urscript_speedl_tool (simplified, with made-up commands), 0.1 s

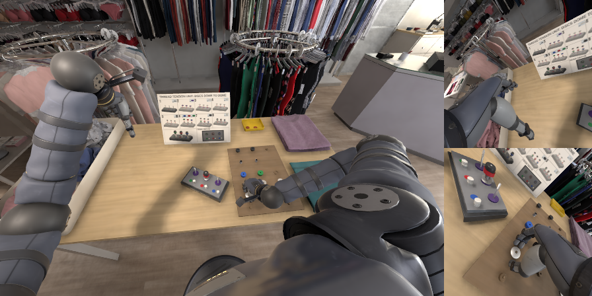R 124 662 306, 0 100 0, -24 0 97, 34, tips 15 22 124, 24 72 125, 6 71 125, -10 40 66, -22 39 60. L -305 307 391, 0 100 0, 47 0 -88, 96, tips 15 12 123, 21 -106 124, 4 -106 125, -13 -107 122, -28 -104 102. Base. Camera 685, 0 74 67, 100 0 0

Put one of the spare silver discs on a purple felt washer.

right: speedl(in_tool([-0.005, 0.000, 0.001, 0.00, 0.00, 0.00]), a=5)
right: rq_move(176)
right: set_thumb([-0.001, 0.020, 0.000])
right: set_index([0.000, -0.020, 0.000])
right: set_middle([0.000, -0.020, 0.000])
right: set_ring([0.000, 0.000, 0.000])
right: set_little([0.000, 0.000, 0.000])
left: speedl(in_tool([0.000, 0.000, 0.000, 0.00, 0.00, 0.00]), a=5)
left: rq_move(0)
left: set_thumb([0.000, 0.000, 0.000])
left: set_index([0.000, 0.000, 0.000])
left: set_middle([0.000, 0.000, 0.000])
left: set_ring([0.000, 0.000, 0.000])
left: set_little([0.000, 0.000, 0.000])
set_base([0.000, 0.000, 0.00])
